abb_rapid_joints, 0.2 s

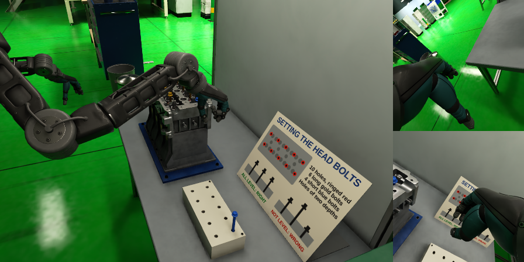R joints -24 45 52 94 40 -72 19, 334 -762 320, 3 2 -100, 64 -77 0, 23, tips 15 28 124, 24 66 125, 6 67 125, -10 40 66. L joints 40 12 -64 79 9 -70 62, 576 -4 163, 0 0 -100, -100 0 0, 96, tips 15 12 123, 21 -106 124, 4 -106 125, -13 -107 122. Torso joints 451. Camera -445 -968 782, 80 26 -54, 31 -95 0
T_ROB_R: MoveAbsJ [-24.1,45.5,52.1,94.2,39.6,-72.0,19.4], vmax, fine, tool0;
T_ROB_R: g_MoveTo 23.2;
T_ROB_R: Set_thumb [15.2,28.0,124.2];
T_ROB_R: Set_index [23.9,65.9,125.4];
T_ROB_R: Set_middle [6.0,66.5,125.0];
T_ROB_R: Set_ring [-9.9,40.0,66.0];
T_ROB_L: MoveAbsJ [40.0,12.3,-64.4,79.4,8.6,-69.8,61.8], vmax, fine, tool0;
T_ROB_L: g_MoveTo 96.0;
T_ROB_L: Set_thumb [15.0,12.0,123.1];
T_ROB_L: Set_index [21.1,-105.6,124.2];
T_ROB_L: Set_middle [4.0,-106.2,125.3];
T_ROB_L: Set_ring [-12.6,-106.9,121.5];
Set_torso [450.7];

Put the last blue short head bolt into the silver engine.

T_ROB_R: MoveAbsJ [-27.2,43.1,56.3,90.8,41.4,-68.4,12.8], vmax, fine, tool0;
T_ROB_R: g_MoveTo 23.5;
T_ROB_R: Set_thumb [15.3,27.8,124.3];
T_ROB_R: Set_index [23.9,66.4,125.4];
T_ROB_R: Set_middle [6.0,67.2,125.0];
T_ROB_R: Set_ring [-9.9,40.0,66.1];
T_ROB_L: MoveAbsJ [40.0,12.3,-64.4,79.5,8.5,-69.9,61.8], vmax, fine, tool0;
